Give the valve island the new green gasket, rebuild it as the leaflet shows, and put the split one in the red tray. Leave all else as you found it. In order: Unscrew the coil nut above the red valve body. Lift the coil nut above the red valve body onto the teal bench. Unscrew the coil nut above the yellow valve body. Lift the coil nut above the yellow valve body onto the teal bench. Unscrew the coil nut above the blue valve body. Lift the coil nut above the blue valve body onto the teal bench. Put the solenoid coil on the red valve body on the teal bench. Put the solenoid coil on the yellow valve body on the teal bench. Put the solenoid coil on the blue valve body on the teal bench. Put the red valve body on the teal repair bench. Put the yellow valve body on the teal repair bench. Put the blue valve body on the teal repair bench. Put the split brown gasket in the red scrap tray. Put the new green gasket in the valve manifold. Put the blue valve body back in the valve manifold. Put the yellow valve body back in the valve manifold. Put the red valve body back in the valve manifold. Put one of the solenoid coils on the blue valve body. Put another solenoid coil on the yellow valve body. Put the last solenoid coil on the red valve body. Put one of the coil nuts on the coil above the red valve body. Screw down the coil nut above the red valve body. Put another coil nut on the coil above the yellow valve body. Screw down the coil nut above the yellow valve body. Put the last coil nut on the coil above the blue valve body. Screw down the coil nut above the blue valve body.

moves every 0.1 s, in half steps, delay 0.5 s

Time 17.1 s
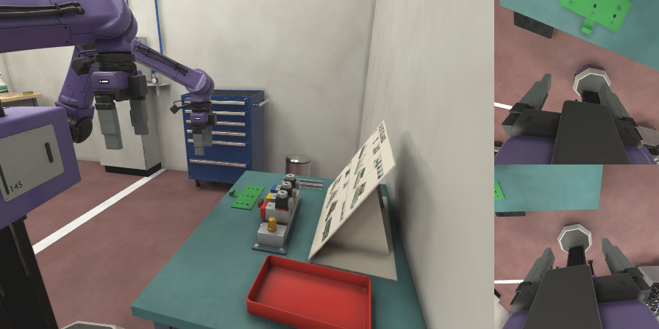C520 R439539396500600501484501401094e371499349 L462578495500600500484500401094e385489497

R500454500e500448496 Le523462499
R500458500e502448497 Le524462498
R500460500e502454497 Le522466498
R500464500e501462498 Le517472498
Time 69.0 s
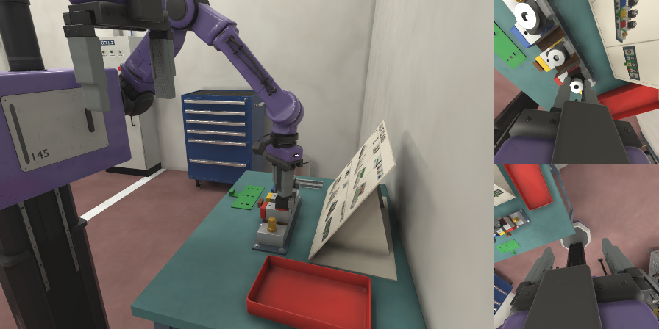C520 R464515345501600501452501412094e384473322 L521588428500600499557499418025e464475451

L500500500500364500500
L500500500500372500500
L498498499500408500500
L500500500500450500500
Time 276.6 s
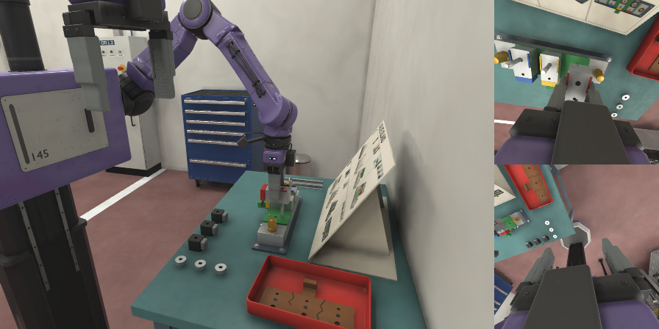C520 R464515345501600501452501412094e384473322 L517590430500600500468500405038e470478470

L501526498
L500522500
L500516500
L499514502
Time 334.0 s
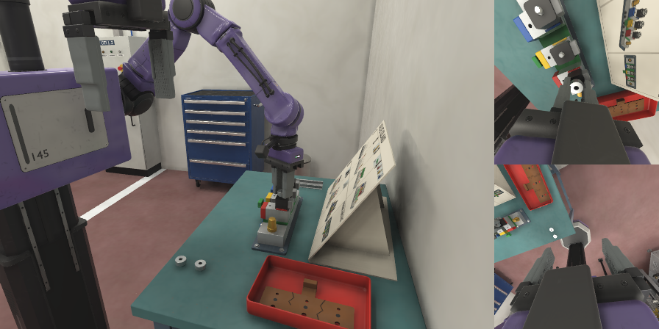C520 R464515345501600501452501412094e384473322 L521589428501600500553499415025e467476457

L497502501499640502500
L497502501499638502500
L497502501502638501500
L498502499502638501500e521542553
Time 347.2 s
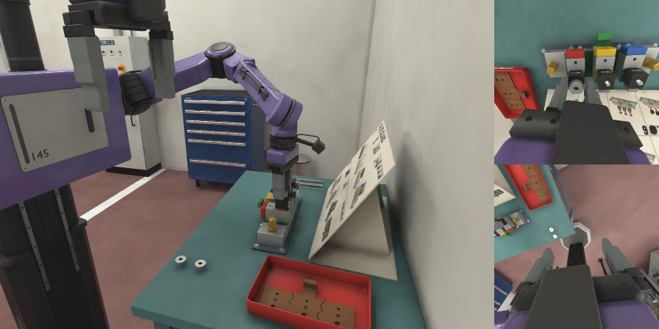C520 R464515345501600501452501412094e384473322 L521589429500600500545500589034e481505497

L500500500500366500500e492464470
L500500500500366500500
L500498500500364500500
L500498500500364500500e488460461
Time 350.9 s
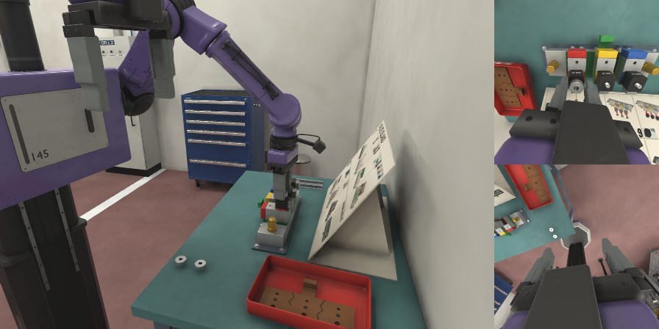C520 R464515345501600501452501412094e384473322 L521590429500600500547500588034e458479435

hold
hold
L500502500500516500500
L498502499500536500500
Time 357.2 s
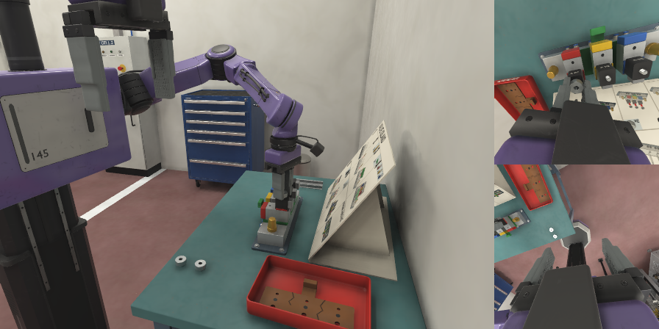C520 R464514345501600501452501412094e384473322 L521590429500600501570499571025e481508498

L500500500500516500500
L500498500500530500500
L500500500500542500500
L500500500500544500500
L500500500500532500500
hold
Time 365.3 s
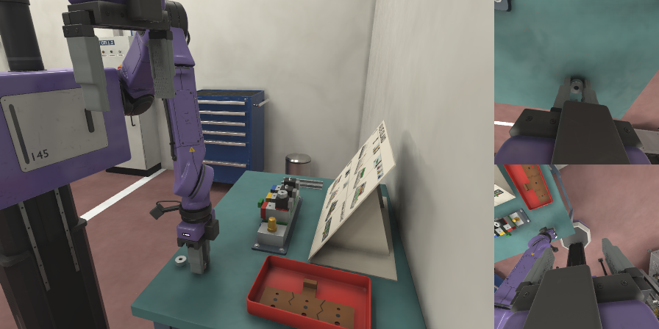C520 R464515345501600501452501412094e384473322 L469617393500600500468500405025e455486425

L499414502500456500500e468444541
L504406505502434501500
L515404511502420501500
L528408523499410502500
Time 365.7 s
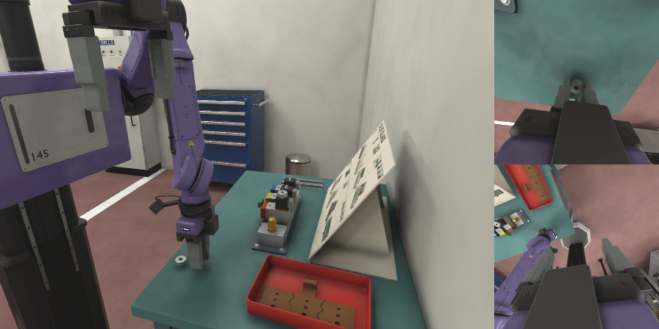C520 R464515345501600501452501412094e384473322 L469612393500600499468500405025e454483427

L540416534499406502500
L552434550500406500500
L562452560502406501500
L570468567502408501500
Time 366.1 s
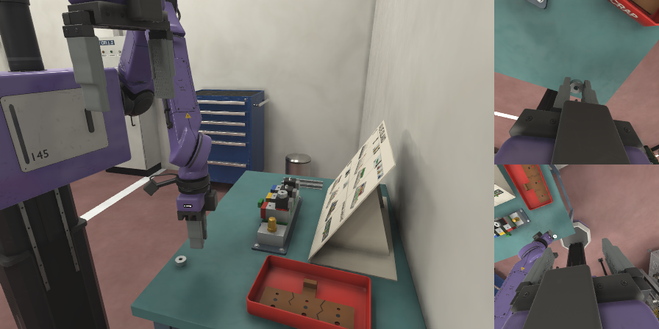C520 R464515345501600501452501412094e384473322 L470598393501600500494500400025e449474433

L575480570500408500500
L575486570500408500500
L576490568501406498500
L576492568501406498500
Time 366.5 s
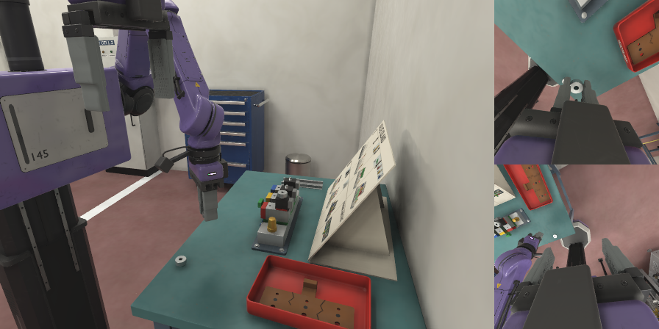C520 R464514345501600501452501412094e384473322 L478584401500600500551499414025e441465441

L578494569501406498500
L578494569501406498500
L578494569500408500500
L577494571500408500500
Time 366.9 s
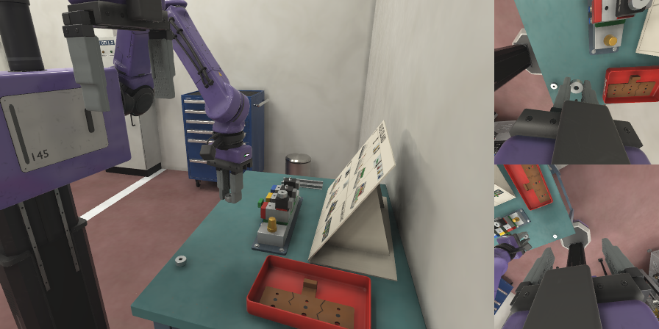C520 R464515345501600501452501412094e384473322 L489581410500600500585500447025e441465442

L575494570500410500500
L570494567501414498500
L566496562503422499500
L558500556501442498500
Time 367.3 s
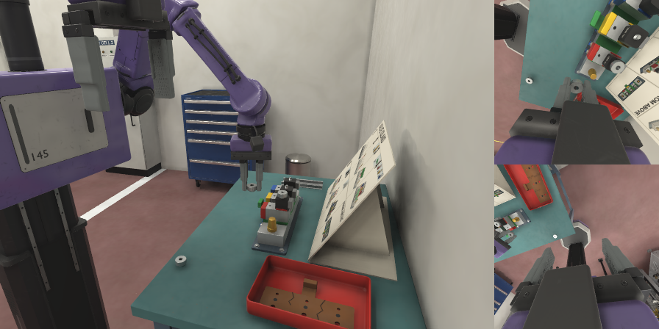C520 R464514345501600501452501412094e384473322 L503580422500600500600500499025e444467441

L553504548501464498500
L543514538501482498500
L533524530
L521530519
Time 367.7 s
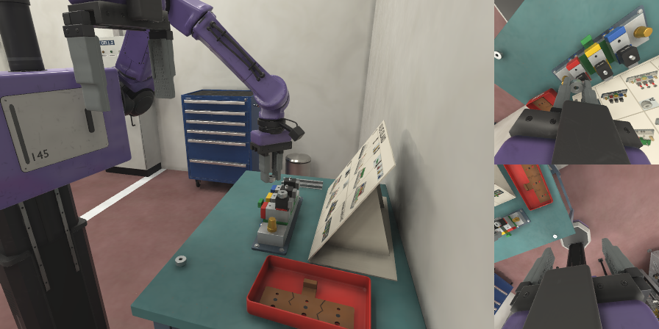C520 R464514345501600501452501412094e384473322 L516579434500600500585500553025e452471440

L512532511
L506528506500500500500
L503522502
hold
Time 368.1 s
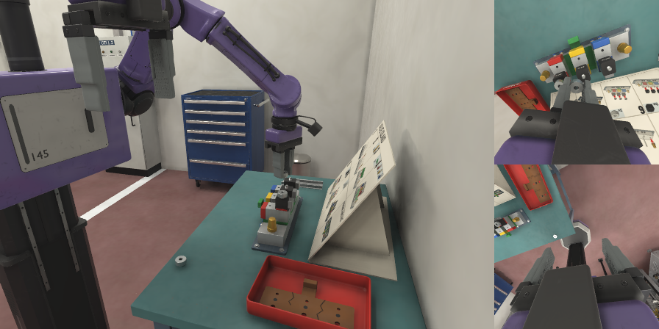C520 R464514345501600501452501412094e384473322 L524580441500600500575500566025e456474441

hold
hold
hold
L497502501
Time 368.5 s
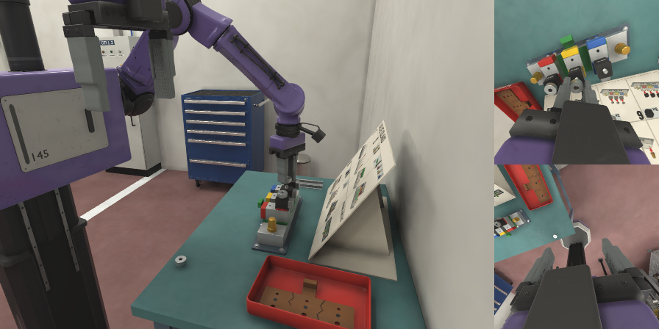C520 R464515345501600501452501412094e384473322 L526586443500600501575500567025e461477442

L499504502
L499506502
L499506502
L500508500
L500508500
L500508500
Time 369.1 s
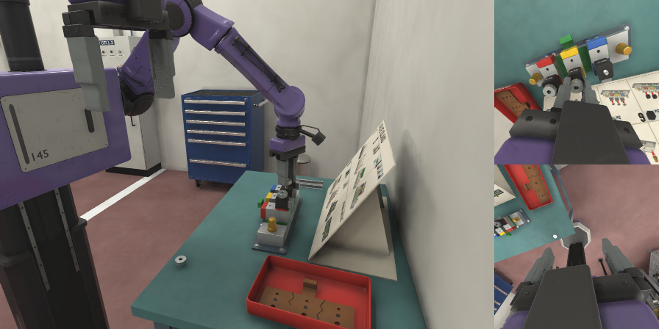C520 R464515345501600501452501412094e384473322 L526587443500600501575500566025e462478442

L499506502
hold
hold
L499506502500516500500
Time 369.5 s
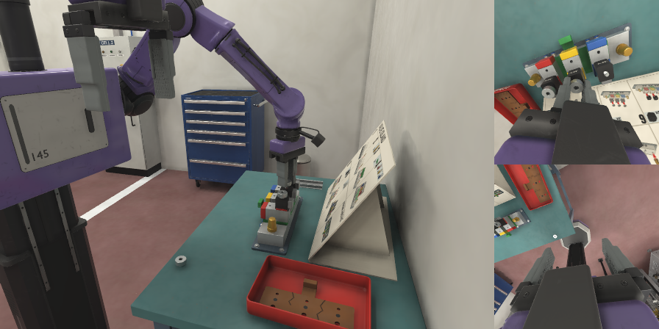C520 R464515345501600501452501412094e384473322 L526588443500600500575500566025e462478442

L500508500500536500500
L500508500500572500500
L500508500500602500500
L498508499500624500500e516490553
L498508499499634502500
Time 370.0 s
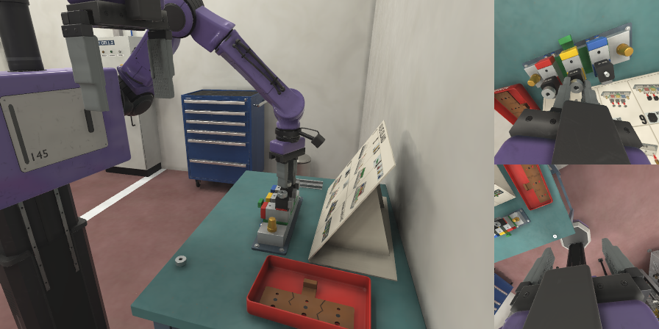C520 R464514345501600501452501412094e384473322 L526588443500600500575500566025e462478442

L498508499501638503500
L498506499499638502500
L498506499499638502500
L497506501499638502500
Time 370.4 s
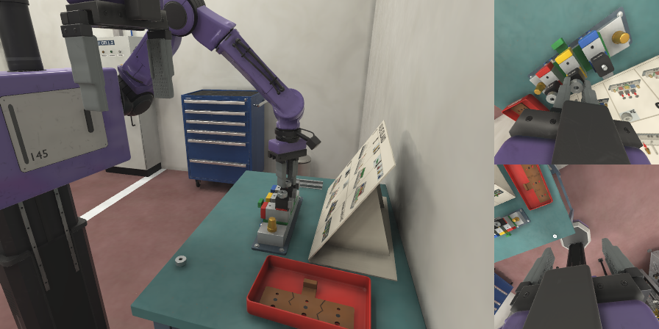C520 R463514345501600501452501412094e384473322 L526588443501600500595499531025e464477447

L497506501499638502500
L497506501499638502500e518510570
L497506501502638501500
L497506501502640501500
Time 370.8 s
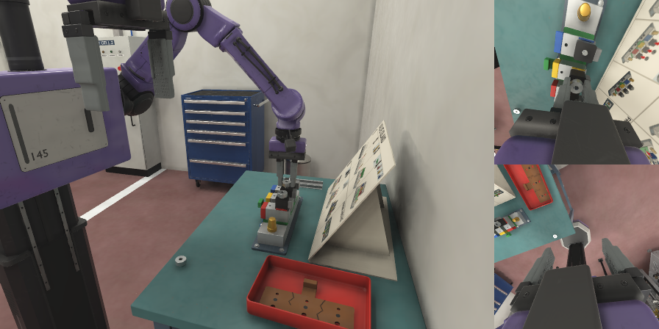C520 R464514345501600501452501412094e384473322 L526588443501600500593499464025e466476455

L497506501502640501500
L497506501501638503500e519528573
L497506501499638502500
L497506501499638502500
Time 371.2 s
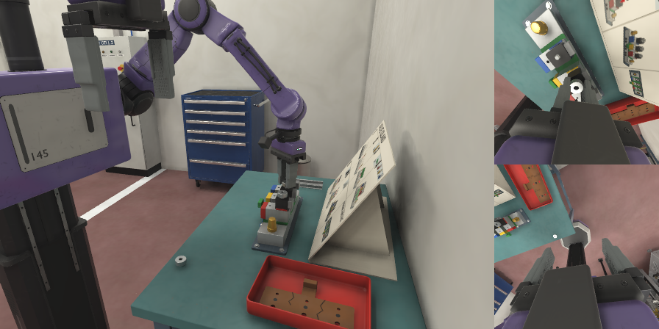C520 R464515345501600501452501412094e384473322 L526588443501600500541499409025e468476465

L497506501499638502500
L496506503500638500500
L496506503500638500500
L496506503502638501500e512544557
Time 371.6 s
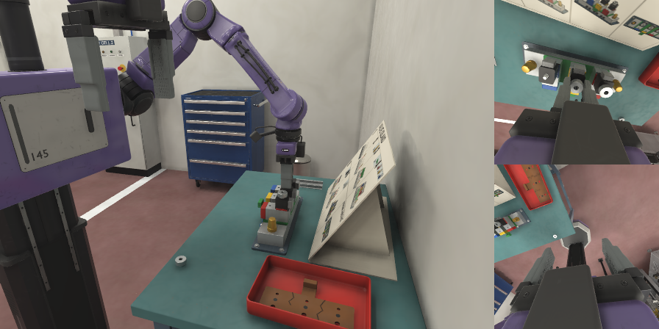C520 R464515345501600501452501412094e384473322 L526589443501600500464500407025e471479475

L496506503502638501500
L496506503502638501500
L496504503500638500500
L498504503499638502500
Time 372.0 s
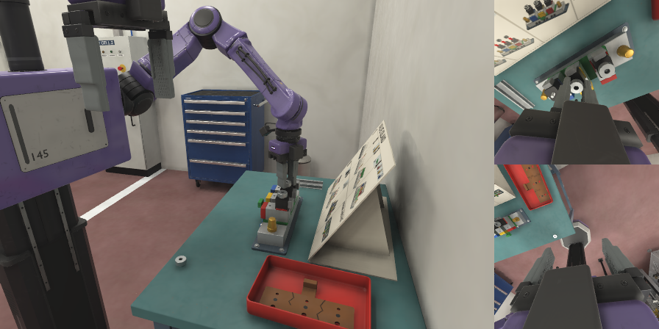C520 R464514345501600501452501412094e384473322 L526589443500600499405500469025e474486488

L499504502499638502500e506548538
L499504502500638500500
L499504502500638500500
L499504502500640500500
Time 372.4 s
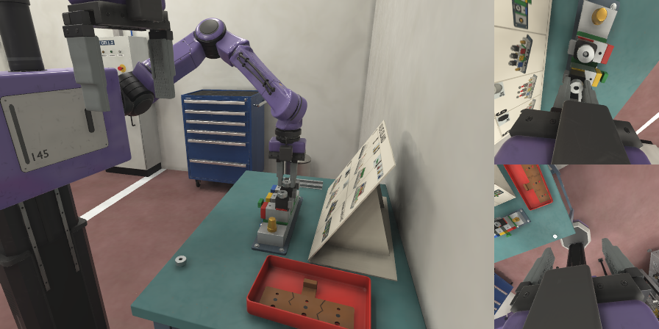C520 R464515345501600501452501412094e384473322 L526589443500600500411500545025e475493496

L499504502500640500500
L499504502500638500500e504538521
L499504502500638500500
L499504502500630500500
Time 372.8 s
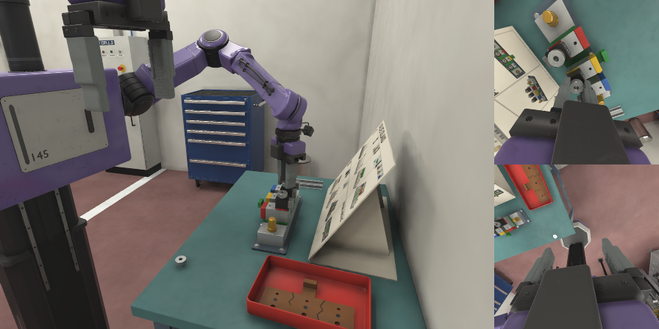C520 R464515345501600501452501412094e384473322 L526589443500600500459500591025e476498501

L497504501500594500500
L497504501500552500500
hold
hold
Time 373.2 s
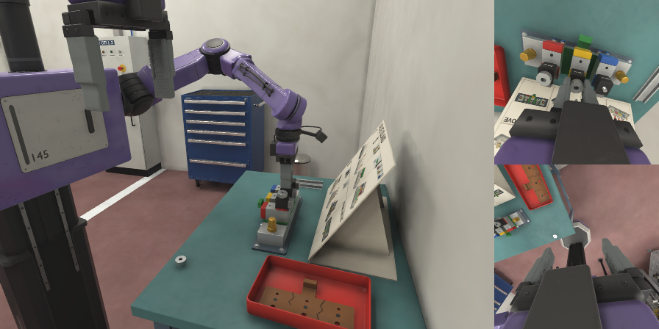C520 R464514345501600501452501412094e384473322 L526589443500600500536500593025e476503504

hold
hold
L497502501
L497502501502502501515
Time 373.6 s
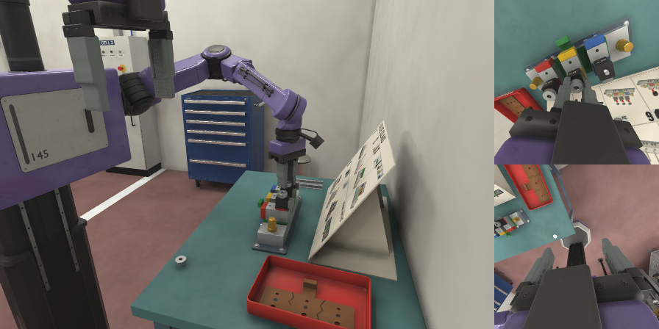C520 R464514345501600501452501412094e384473322 L526589443500600500581500558025e477507506

L497502501502502501509
hold
L500498500500500500500
L501498498500492500500
L501498498500456500500
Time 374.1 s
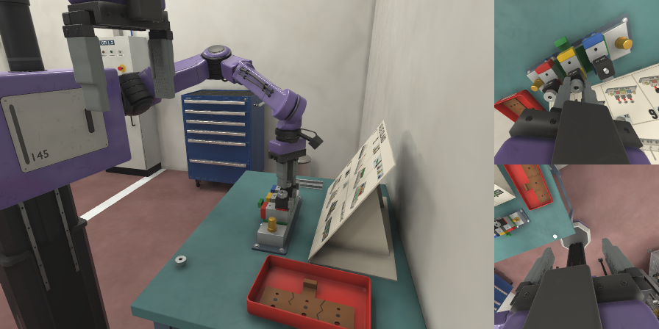C520 R464515345501600501452501412094e384473322 L526589443500600500583500556025e477507506

L501500498500414500500e498486495
L500500500500382500500
L500500500500368500500
L500500500500364500500
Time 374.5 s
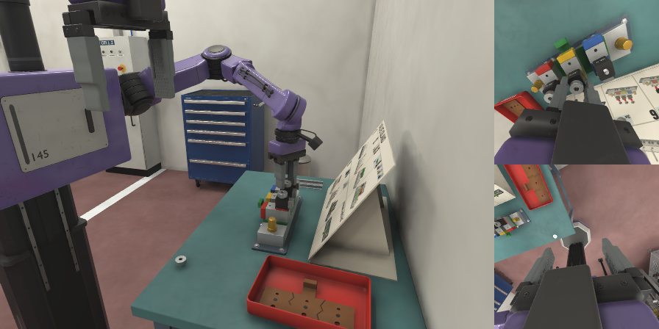C520 R464514345501600501452501412094e384473322 L526589443500600501583500555034e477507506

L500500500500362500500e496468482
L500498500501362498500
L499498502500362500500
L499498502500364500500e497464473
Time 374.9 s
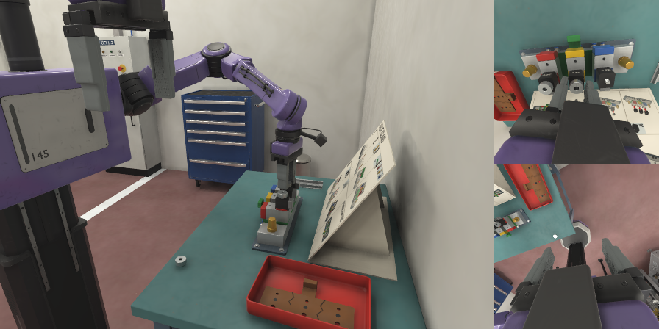C520 R464514345501600501452501412094e384473322 L526589443499600500549500587034e477505505

L500498500500364500500
L500500500502364501500
L500500500502362501500e493460459
L500500500500362500500
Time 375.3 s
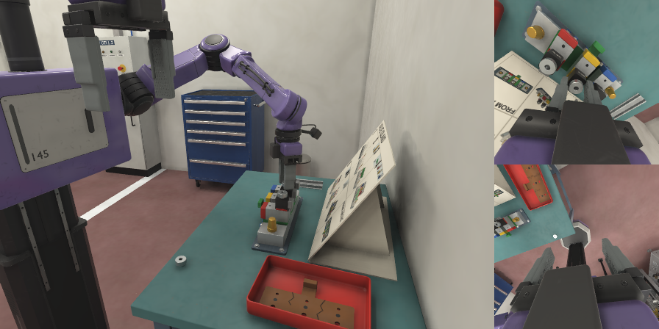C520 R464515345501600501452501412094e384473322 L526589443500600500472500596034e476500502

L500498500500362500500
L500498500500364500500
L500500500500364500500e489462446
L500500500500364500500
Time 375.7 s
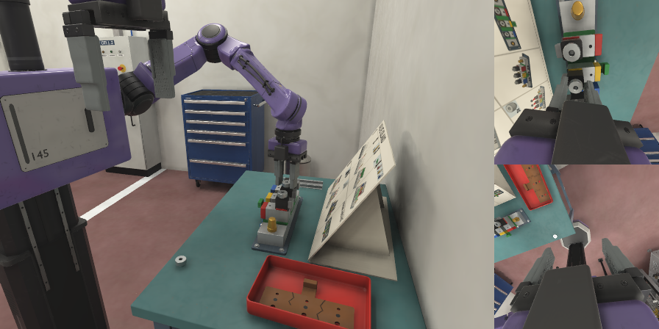C520 R464514345501600501452501412094e384473322 L525589444499600500412500548034e475493497

L500500500500362500500
L500500500500362500500
L500500500500362500500e489474439
L500498500500364500500
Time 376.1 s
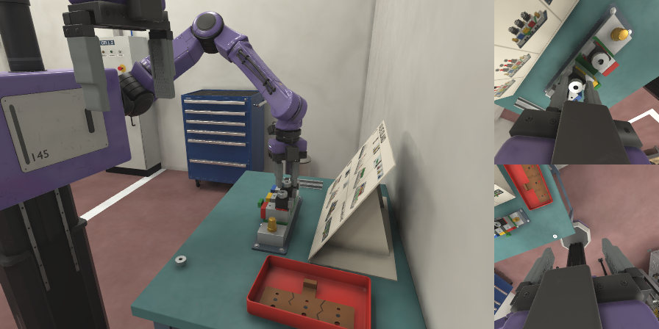C520 R464514345501600501452501412094e384473322 L525589443500600499407500462034e473485487

L500498500500364500500
L502498501500364500500
L502500501500364500500
L500500500500364500500
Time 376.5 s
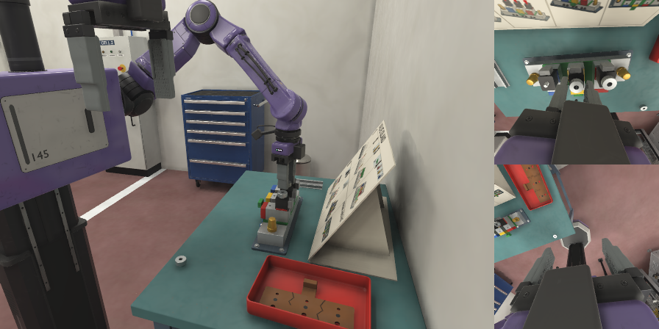C520 R464514345501600501452501412094e384473322 L525589443500600500462500407034e471479476

L500500500500364500500e487496442
L500500500500362500500
L500500500500362500500
L500500500500362500500
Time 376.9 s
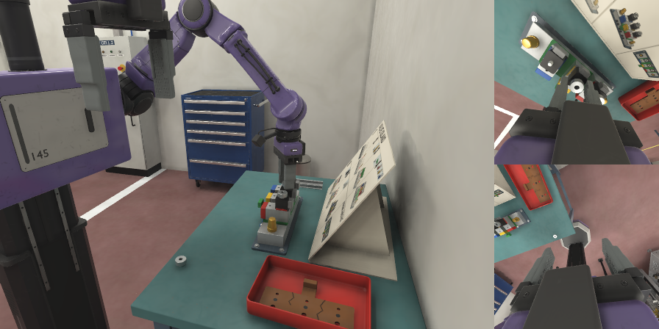C520 R464514345501600501452501412094e384473322 L525589443500600500539500408034e469477466

L501500498500364500500
L501500498500364500500
L500500500500364500500
L500500500500364500500
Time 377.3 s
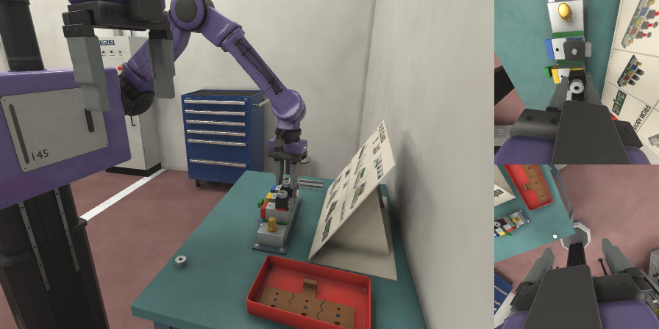C520 R464514345501600501452501412094e384473322 L526589443500600500589500454034e467476458

L500498500501370498500
L500498500501408498500
L500500500500450500500
L500500500500482500500
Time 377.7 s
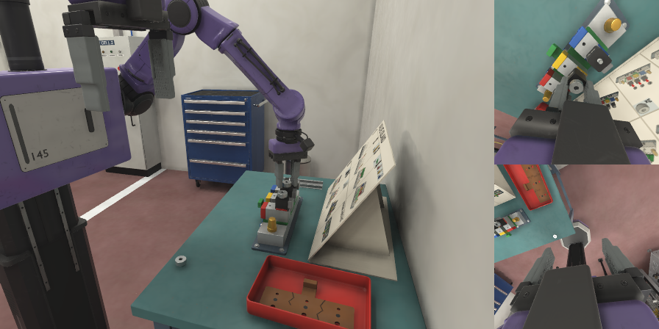C520 R464515345501600501452501412094e384473322 L526589443500600500595500531034e464477448

hold
hold
hold
hold
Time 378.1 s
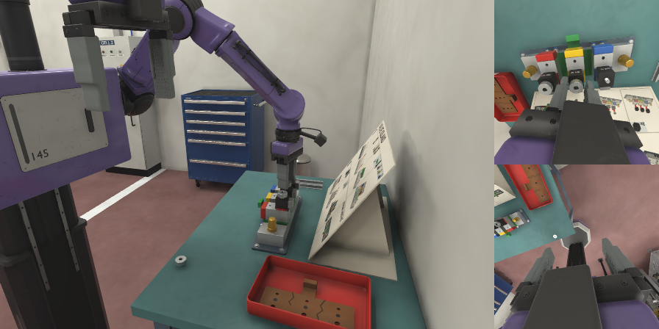C520 R464515345501600501452501412094e384473322 L526589443500600500556500583034e462479440

L498500499500500500493
hold
hold
L500500500500500500493
hold
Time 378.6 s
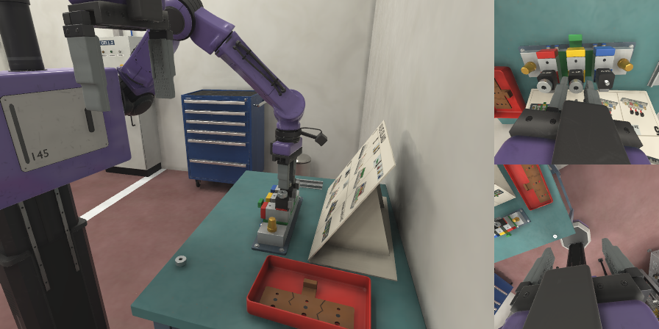C520 R464515345501600501452501412094e384473322 L526589443500600500552500585034e462480439

hold
hold
L500498500500500500493
L500498500500500500504
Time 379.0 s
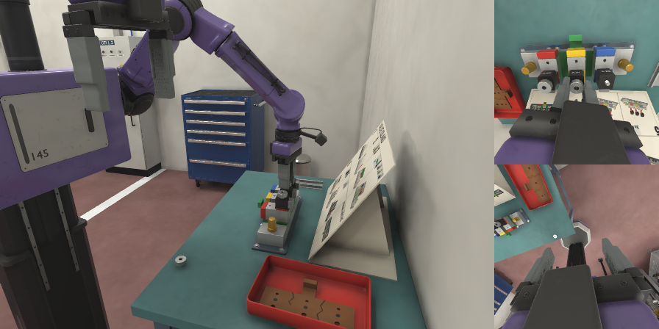C520 R464515345501600501452501412094e384473322 L526589443500600500552500585025e462480439

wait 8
L500498500500516500500
L500500500500536500500
L500500500500574500500
L500500500500606500500
L500500500500630500500
L500500500500638500500
L500500500500642500500e515488563
L500500500500642500500
